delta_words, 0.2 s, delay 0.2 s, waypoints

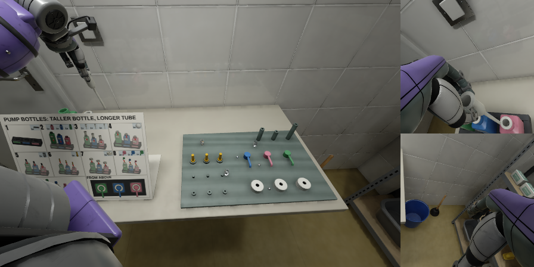R 541 146 -28, 0 100 0, 60 0 80, 96, tips 15 -12 123, 21 106 124, 4 106 125, -13 107 122. L -380 239 504, -4 100 3, 57 4 -82, 17, tips 15 -30 124, 24 -63 125, 6 -61 125, -10 -41 59. Base. Head 37 46. Camera 554, 0 72 70, 100 0 0

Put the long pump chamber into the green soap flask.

R right 0 tipaway 0 L left 104 up 2 away 1 ccw 12 tipleft 1 close 14t500496499i500503499m500503499r500500501 B500499500 E497499
